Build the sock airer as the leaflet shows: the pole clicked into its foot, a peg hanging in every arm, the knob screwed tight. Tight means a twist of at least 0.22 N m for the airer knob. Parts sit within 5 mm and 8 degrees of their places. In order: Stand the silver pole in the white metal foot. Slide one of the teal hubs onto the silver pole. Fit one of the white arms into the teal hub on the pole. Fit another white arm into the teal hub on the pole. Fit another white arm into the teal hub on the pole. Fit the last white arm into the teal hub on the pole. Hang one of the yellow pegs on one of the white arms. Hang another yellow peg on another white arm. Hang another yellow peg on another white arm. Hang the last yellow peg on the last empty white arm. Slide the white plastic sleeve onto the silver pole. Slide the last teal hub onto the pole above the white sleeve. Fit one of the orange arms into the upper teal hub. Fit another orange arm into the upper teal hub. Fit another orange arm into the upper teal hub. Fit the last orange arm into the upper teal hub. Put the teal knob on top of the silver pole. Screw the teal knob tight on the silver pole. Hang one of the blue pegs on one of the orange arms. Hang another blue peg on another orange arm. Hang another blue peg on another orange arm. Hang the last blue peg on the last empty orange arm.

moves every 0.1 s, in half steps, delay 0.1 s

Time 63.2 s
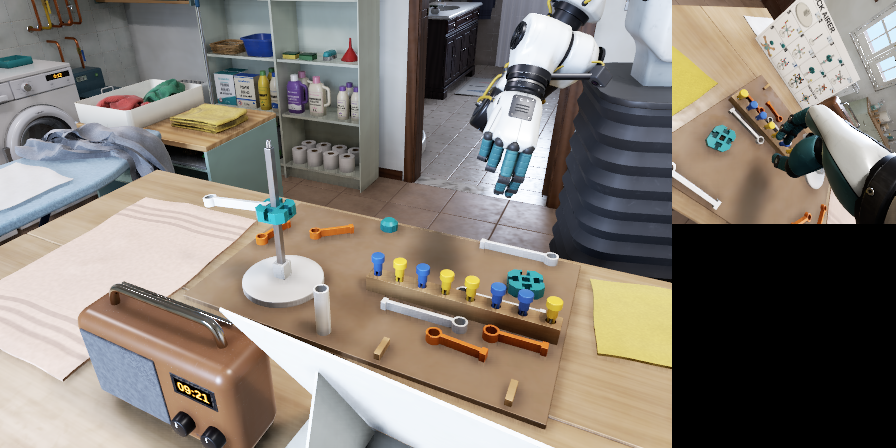C529 R563585437485598512468506406021t515529624i524564625m506565625r490540566l479539559e585583517

hold
hold
hold
hold
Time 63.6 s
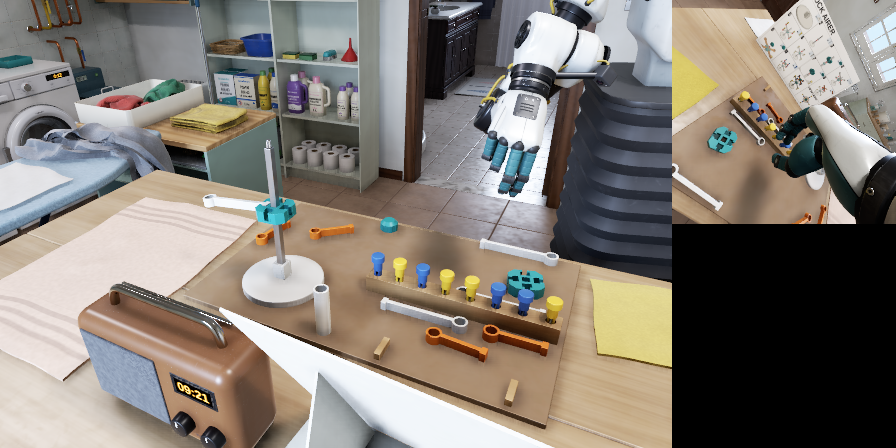C529 R564585436484598511468506406021t515529624i524564625m506565625r490540566l479539559e586583516

hold
R514510510500502500500
R527528523499504502500
R536554538499508502500
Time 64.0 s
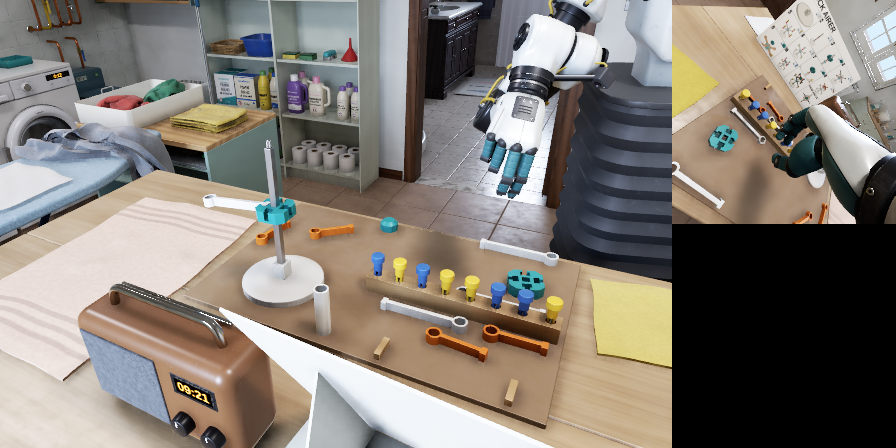C529 R566588438484598512466506406021t515529624i524564625m506565625r490540566l479539559e589586519

R542574548499512504500
R545592558501516504500
R547596565501516504500
R544588561501514504500
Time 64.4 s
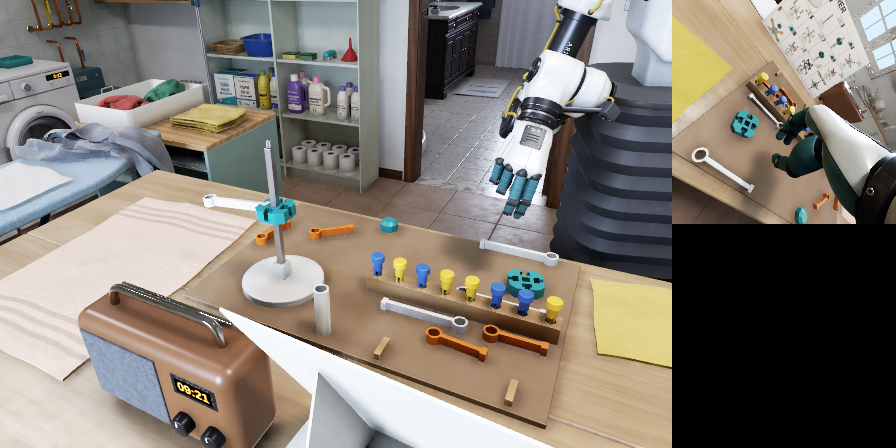C529 R575606450483598513457505410021t515529624i524564625m506565625r490540566l479539559e611593533

R537574551501512504500
R527556533501508502500
R519538518499506502500
R511518505
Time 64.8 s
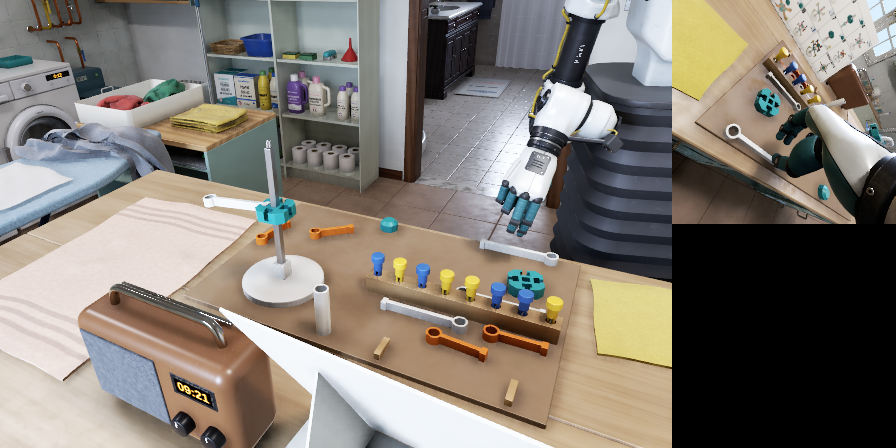C529 R581618458482597514451504413021t515529624i524564625m506565625r490540566l479539559e627594543

R506506500
hold
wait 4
R501498498
hold
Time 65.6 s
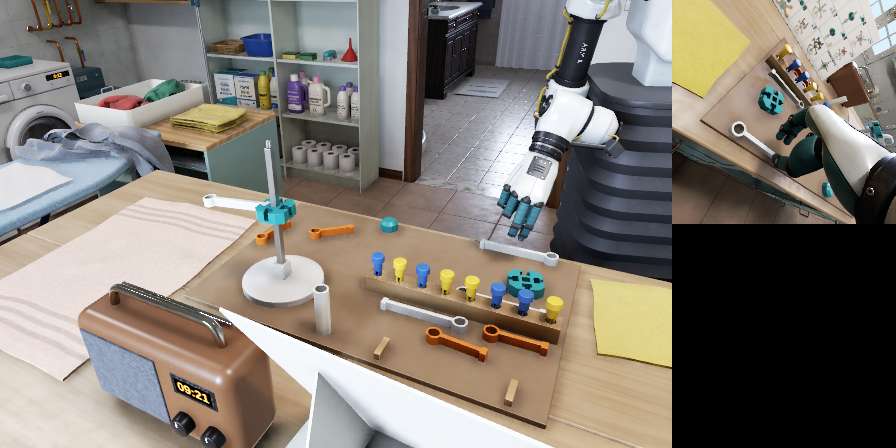C529 R581619458482597514451503413021t515529624i524564625m506565625r490540566l479539559e628594543

R501498498
hold
hold
R500516500
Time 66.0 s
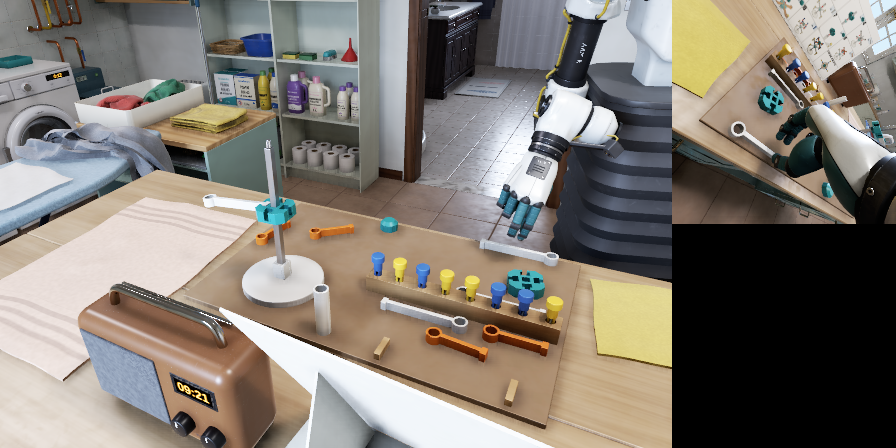C529 R581619458482597514451503413021t515529624i524564625m506565625r490540566l479539559e628593543

R498534501
R499542502
R500542500
R502534499
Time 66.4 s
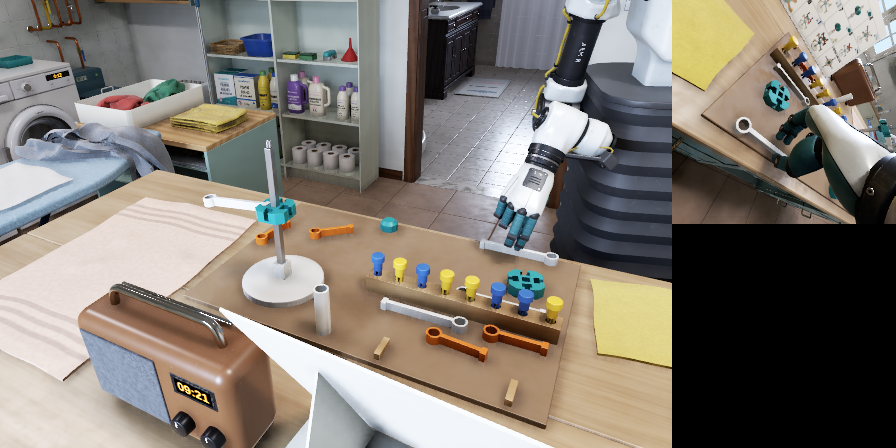C529 R580627458482597514451503413021t515529624i524564625m506565625r490540566l479539559e628593546

R502526499
R502514499
hold
R502504501502500499500i501502501
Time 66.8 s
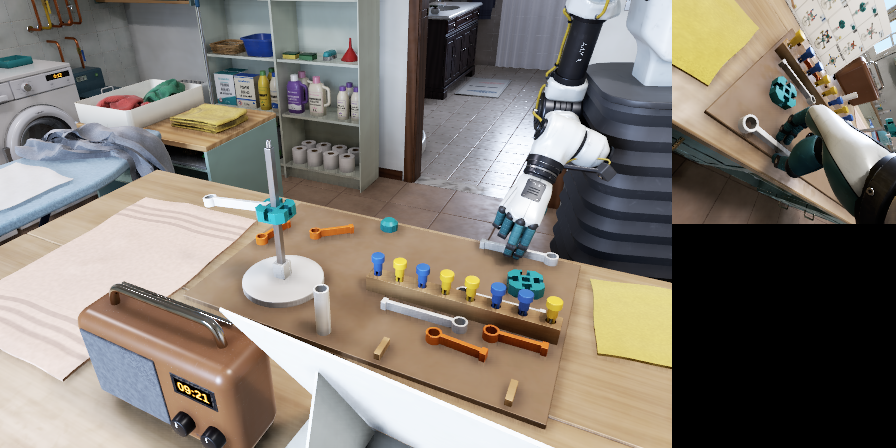C529 R580630458482597513451503413020t515529624i523563625m506565625r490540566l479539559e629593546

hold
hold
Rt500505500i500497501m500495500
hold
Rt500505500i500496500m500495500
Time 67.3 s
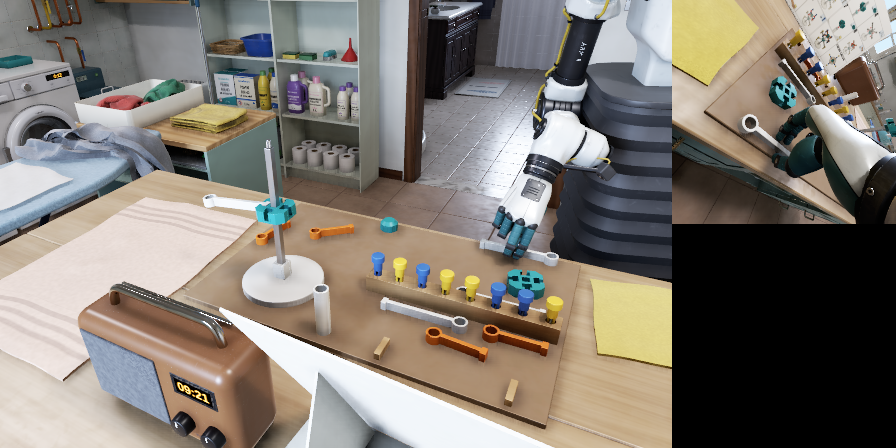C529 R580630458482597513451503413017t515531625i523562625m506562625r490540566l479539559e628593546

Rt500505500i500494500m500495500
Rt500505500i500494500m500495500
Rt500505500i500494500m500495500
Rt500501500i500492499m500499500
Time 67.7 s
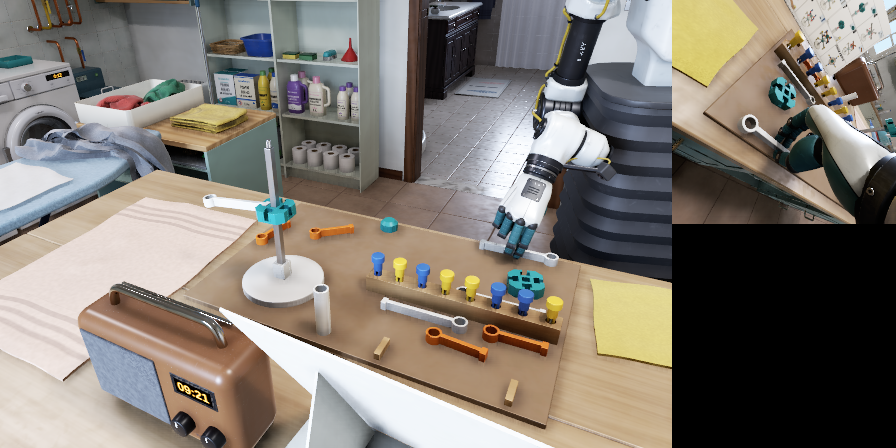C529 R580630458482597513451503413006t515536625i523558626m506557626r490540566l479539559e628593546

Rt500503499i500496499m500498499
Rt500510497i499495498m500496498r500500499l500500499
Rt501516494i499494497m500494497r500500497l500500497
Rt502518493i498492496m500493496
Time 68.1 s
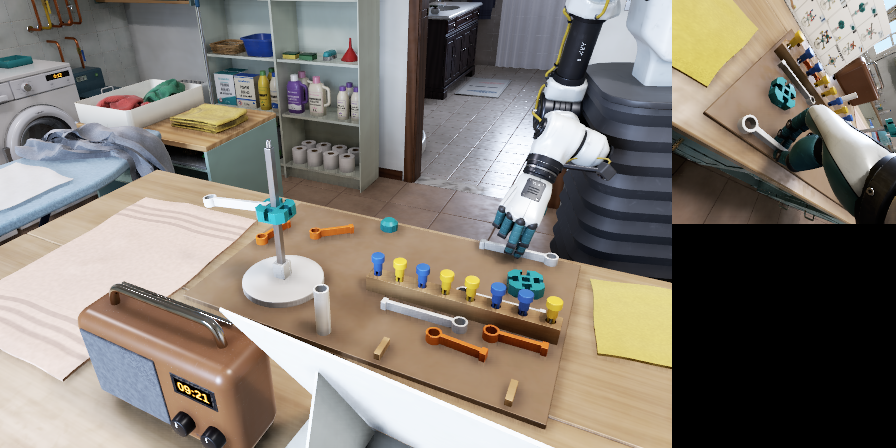C529 R580630458482597513451503413004t515537625i524556626m506556625r490540565l479539559e628593546

Rt502517494i498491497m499492496r500500497
Rr500500497l501500498
Rl501501498
Rr500500497l501501498
